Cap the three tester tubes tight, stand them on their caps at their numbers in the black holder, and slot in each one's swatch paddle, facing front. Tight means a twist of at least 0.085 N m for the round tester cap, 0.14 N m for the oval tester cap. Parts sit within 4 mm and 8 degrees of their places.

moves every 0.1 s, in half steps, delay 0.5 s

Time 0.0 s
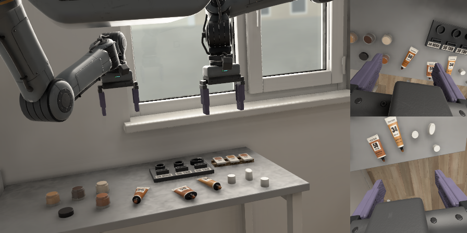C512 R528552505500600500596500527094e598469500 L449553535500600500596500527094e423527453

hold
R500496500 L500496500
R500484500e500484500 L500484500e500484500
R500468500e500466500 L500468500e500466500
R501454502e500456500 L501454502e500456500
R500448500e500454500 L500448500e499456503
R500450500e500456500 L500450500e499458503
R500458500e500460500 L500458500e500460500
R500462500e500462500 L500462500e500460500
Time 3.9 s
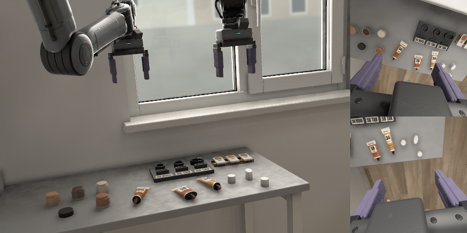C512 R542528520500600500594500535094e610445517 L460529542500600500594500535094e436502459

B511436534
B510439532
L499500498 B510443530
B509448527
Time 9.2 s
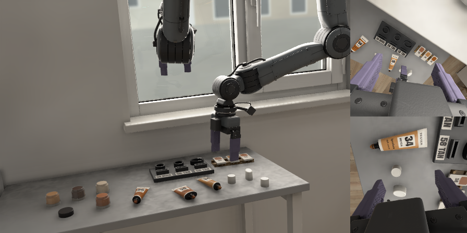C512 R530594527494600503454495588094e618510535 L495528575500600500580500560094e498502490

hold
hold
hold
hold
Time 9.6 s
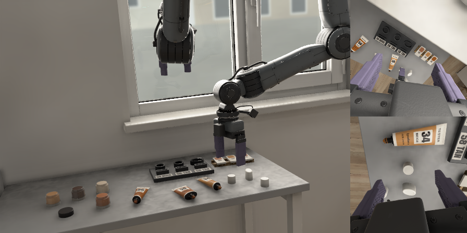C512 R533596522500600500450500587094e618511529 L495529575500600500580500560094e498502490

Le511502498
hold
R500504500500500500460 L496508490500502500466e514506489
R500514500500502500460 L488522477500508500500
R499520498499502498460 L479542456499514498500
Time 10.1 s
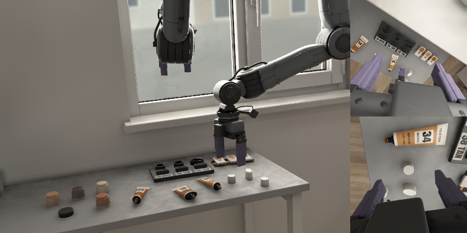C512 R533596522500600500449500586094e618511529 L495528575500600500580500560094e498502490

R499518498 L468558438497518499500
R499512498500500500464 L460568426498520501500e516528424
R499508498 L461574423500524500500e529524423
R502506499 L462576420499524498500e527518426
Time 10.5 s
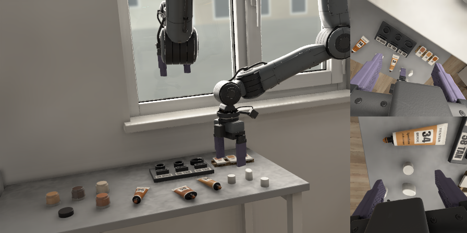C512 R533597522500600500449500586094e618511529 L494530574500600500581500558094e500503489

L459574420497524499500e517514430
L459574420498524501500
L460574421498522501500
R500500500 L460574421497524499500
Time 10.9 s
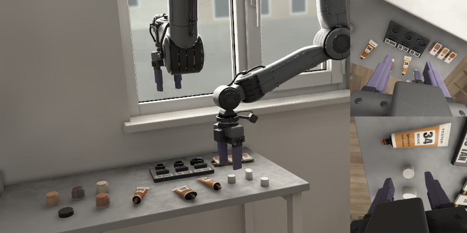C512 R533600522500600500450500587054e616511529 L487543560500600499589500546060e502508476

L460574421497524499500
L460574421498524501500
L460574421500524500500
L459574420499524498500
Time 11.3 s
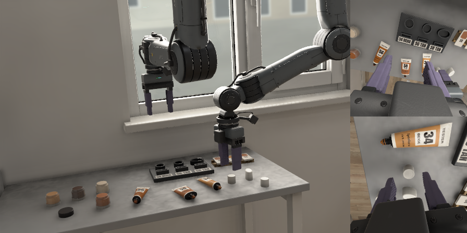C512 R533601522500600500450500587051e616511529 L480557544500600498595500531060e507512460

L460574421497522499500
L465572430484520501500
L475568445463514502500
L483552466454508503500
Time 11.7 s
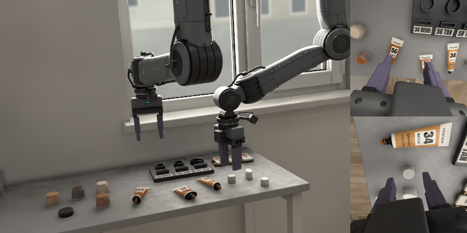C512 R533601522500600500450500587051e616511529 L470576524500600496599501510060e508512447

L491532482460502504500
L499518491470500505500
L500508493481500503500
L499502498491500501500
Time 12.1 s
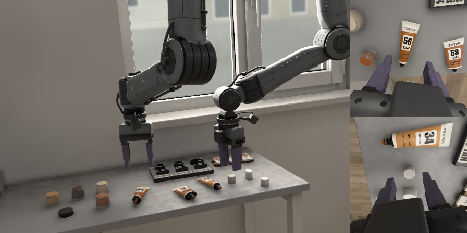C512 R533601522500600500450500587051e616511529 L462593507500599487600500494060e504511439

L500500500
hold
hold
hold
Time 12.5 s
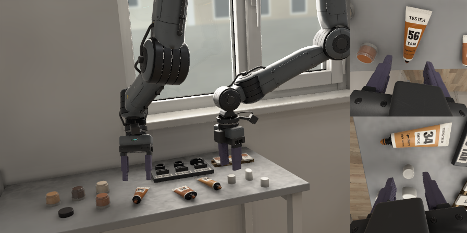C512 R533601522500600500450500587051e616511530 L461599504497592460600500492060e491511449

R500518500 L502520499
R503536501 L503538501
R503540501 L500540500
R501538502500500500460 L501538502502500499460
R500536500498500501460 L500534500502500499460
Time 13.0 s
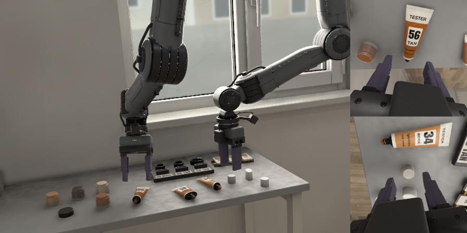C512 R533601522500600500450500587051e616511529 L461599503497591458600500492060e490510451

R499530498498500501460 L502530499500500500460
R500516500 L500518500
R500504500500500500461 L500506500501500502460
R500500500 L500500500501500502468
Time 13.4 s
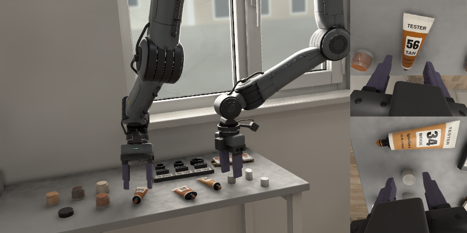C512 R533608522500600500450500587051e613511530 L461607503497591458600500492060e489510454

L502500499500500500500
hold
L500500500
hold
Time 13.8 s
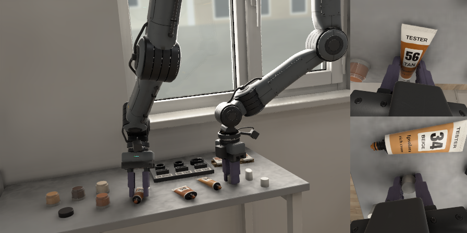C512 R533613522500600499450501587025e610512530 L461612503497591458600500492031e487510458

hold
R500478500501498502500 L500480500
R502454499500494507500 L506460501502496499500
R505442497496482524500 L522446501504484500500
R508438495496466543500 L539438502507470500500
R512442493499456555500 L557438504510456501500
R511452488501454561500 L567444505511446503500
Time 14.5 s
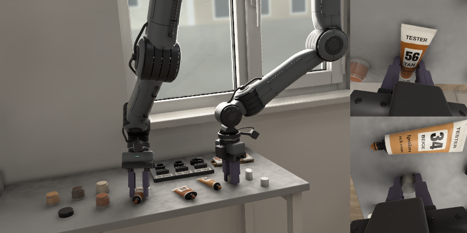C512 R533613522500600499450501587024e610512530 L461612503497591459600500492031e487510457

R510456489506454565500e586454550 L571448505512440504500
R511454488509456567500 L573450504514438503500
R511452488515460569500 L574450505514438500500
R514452491520464570500 L571450507514440500500
